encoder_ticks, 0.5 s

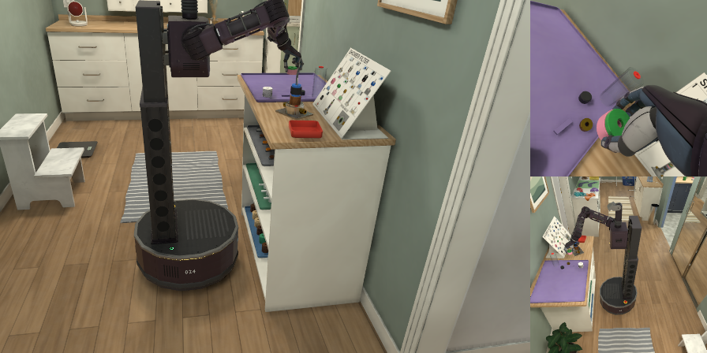R joints 115 8 -116 100 72 -59 89, 514 84 1009, -1 -1 -100, 98 19 -1, 38, tips 14 15 105, 21 66 105, 0 66 105, -8 35 48, -18 35 44. Torso joints 655. Base. Camera -31 -1793 1463, 20 86 -46, 98 -21 5
3360,2138,723,3180,2871,1380,3063,38,14,15,105,21,66,105,0,66,105,-8,35,48,-18,35,44,655,0,0,2048

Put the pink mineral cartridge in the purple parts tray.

3123,1973,785,2902,2760,1427,2896,26,12,30,102,18,59,104,6,57,103,-9,37,46,-18,35,43,652,0,0,2048
